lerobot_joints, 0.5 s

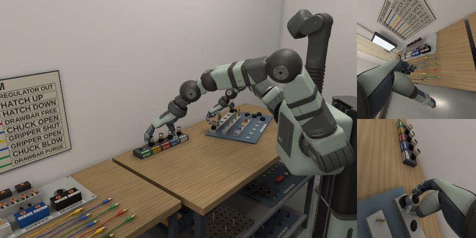R joints 134 54 -72 71 -66 -10 -33, 309 -670 933, 0 0 -100, 100 -9 0, 33, tips 13 17 104, 20 62 105, 6 62 105, -8 34 55. L joints 153 1 31 91 32 -26 0, 570 72 1155, 0 0 -100, -100 0 0, 81, tips 13 10 103, 18 -89 104, 3 -89 105, -11 -90 102. Torso joints 741. Base. Camera 508 998 1579, 1 -94 -35, -100 0 -3
{"right_j1.pos": 134.2, "right_j2.pos": 54.1, "right_j3.pos": -72.2, "right_j4.pos": 70.9, "right_j5.pos": -66.2, "right_j6.pos": -9.7, "right_j7.pos": -32.7, "right_grip.pos": 41, "right_thumb_x.pos": 12.7, "right_thumb_y.pos": 16.8, "right_thumb_z.pos": 104.3, "right_index_x.pos": 20.1, "right_index_y.pos": 62.2, "right_index_z.pos": 105.3, "right_middle_x.pos": 5.6, "right_middle_y.pos": 62.0, "right_middle_z.pos": 105.1, "right_ring_x.pos": -8.3, "right_ring_y.pos": 33.7, "right_ring_z.pos": 55.1, "left_j1.pos": 153.3, "left_j2.pos": 0.8, "left_j3.pos": 31.4, "left_j4.pos": 90.8, "left_j5.pos": 31.5, "left_j6.pos": -25.7, "left_j7.pos": -0.4, "left_grip.pos": 100, "left_thumb_x.pos": 12.6, "left_thumb_y.pos": 10.3, "left_thumb_z.pos": 103.3, "left_index_x.pos": 17.8, "left_index_y.pos": -89.0, "left_index_z.pos": 104.3, "left_middle_x.pos": 3.4, "left_middle_y.pos": -89.5, "left_middle_z.pos": 105.3, "left_ring_x.pos": -10.6, "left_ring_y.pos": -90.1, "left_ring_z.pos": 102.1, "t1.pos": 741.1, "forward.pos": 0.0, "left.pos": 0.0, "turn_left.pos": 0.0}

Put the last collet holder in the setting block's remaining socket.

{"right_j1.pos": 134.3, "right_j2.pos": 54.1, "right_j3.pos": -72.2, "right_j4.pos": 70.9, "right_j5.pos": -66.2, "right_j6.pos": -9.7, "right_j7.pos": -32.7, "right_grip.pos": 20, "right_thumb_x.pos": 12.8, "right_thumb_y.pos": 24.4, "right_thumb_z.pos": 104.4, "right_index_x.pos": 20.2, "right_index_y.pos": 51.7, "right_index_z.pos": 105.4, "right_middle_x.pos": 5.6, "right_middle_y.pos": 54.8, "right_middle_z.pos": 105.3, "right_ring_x.pos": -8.3, "right_ring_y.pos": 33.7, "right_ring_z.pos": 55.2, "left_j1.pos": 153.3, "left_j2.pos": 0.8, "left_j3.pos": 31.4, "left_j4.pos": 90.8, "left_j5.pos": 31.5, "left_j6.pos": -25.7, "left_j7.pos": -0.4, "left_grip.pos": 100, "left_thumb_x.pos": 12.6, "left_thumb_y.pos": 10.3, "left_thumb_z.pos": 103.3, "left_index_x.pos": 17.8, "left_index_y.pos": -89.0, "left_index_z.pos": 104.3, "left_middle_x.pos": 3.4, "left_middle_y.pos": -89.5, "left_middle_z.pos": 105.3, "left_ring_x.pos": -10.6, "left_ring_y.pos": -90.1, "left_ring_z.pos": 102.1, "t1.pos": 741.1, "forward.pos": -0.1, "left.pos": -0.1, "turn_left.pos": 0.0}
